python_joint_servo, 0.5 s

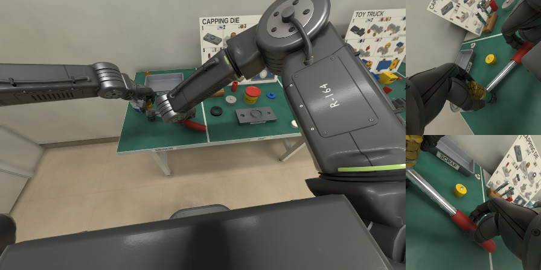R joints 111 0 -127 101 71 -71 129, 497 18 36, 0 0 -100, 92 -40 0, 19, tips 13 22 104, 20 54 105, 6 54 105, -9 36 47, -18 35 43. L joints 114 45 -123 111 66 -46 45, 545 156 94, 6 15 -99, -87 50 2, 27, tips 12 -12 105, 13 -67 106, 5 -36 62, -8 -34 55, -18 -33 50. Torso joints 582. Base. Camera 123 -8 489, 54 -7 -84, -13 -99 0
right.servo_j([1.937, 0.008, -2.214, 1.769, 1.243, -1.240, 2.256])
right.gripper.move(0.019)
right.move_thumb(0.013, 0.022, 0.104)
right.move_index(0.020, 0.054, 0.105)
right.move_middle(0.006, 0.054, 0.105)
right.move_ring(-0.009, 0.036, 0.047)
right.move_little(-0.018, 0.035, 0.043)
left.servo_j([1.983, 0.788, -2.151, 1.944, 1.159, -0.799, 0.790])
left.gripper.move(0.027)
left.move_thumb(0.012, -0.012, 0.105)
left.move_index(0.013, -0.067, 0.106)
left.move_middle(0.005, -0.036, 0.062)
left.move_ring(-0.008, -0.034, 0.055)
left.move_little(-0.018, -0.033, 0.050)
torso.move(0.582)
base.move(0.000, 0.000, 0.000)

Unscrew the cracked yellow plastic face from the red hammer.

right.servo_j([1.930, 0.006, -2.219, 1.766, 1.237, -1.237, 2.259])
right.gripper.move(0.004)
right.move_thumb(0.014, 0.040, 0.099)
right.move_index(0.019, 0.044, 0.102)
right.move_middle(0.005, 0.048, 0.102)
right.move_little(-0.017, 0.034, 0.043)
left.servo_j([1.744, 0.739, -1.855, 1.495, 2.107, -1.065, -1.035])
left.move_ring(-0.008, -0.034, 0.056)
torso.move(0.583)
